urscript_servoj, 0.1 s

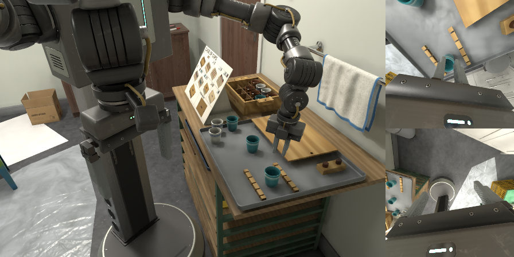R joints 114 34 -109 97 -83 19 151, 544 -276 431, 0 0 -100, 0 -100 0, 110. L joints 71 34 -97 81 -73 -8 60, 509 284 128, -9 -2 -100, 97 23 -10, 20. Torso joints 881. Base. Camera 863 -449 718, -62 58 -53, 71 70 -7
servoj([1.9850, 0.5900, -1.8957, 1.6932, -1.4441, 0.3277, 2.6389]) # right
rq_move(0) # right
servoj([1.2447, 0.5908, -1.7015, 1.4134, -1.2658, -0.1333, 1.0484]) # left
rq_move(208) # left
set_torso([0.881])
set_base([0.000, 0.000, 0.0000])

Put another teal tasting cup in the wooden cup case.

servoj([1.2506, 0.5212, -1.7009, 1.3291, -1.2706, -0.1181, 1.0356]) # left
rq_move(198) # left
set_base([0.000, 0.000, -0.0001])
